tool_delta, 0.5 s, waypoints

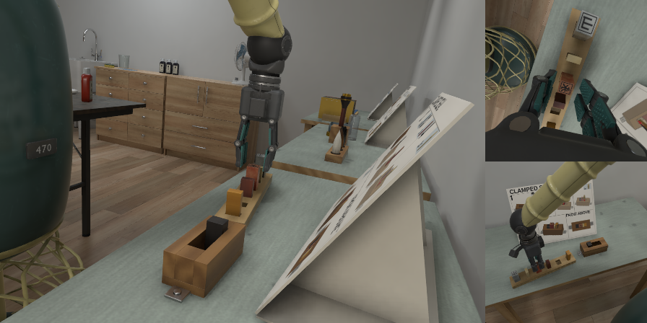R 47 188 723, 0 100 -1, 97 0 -23, 44. Camera 274, 3 26 96, 99 -11 0

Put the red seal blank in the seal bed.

R500501509500500500500
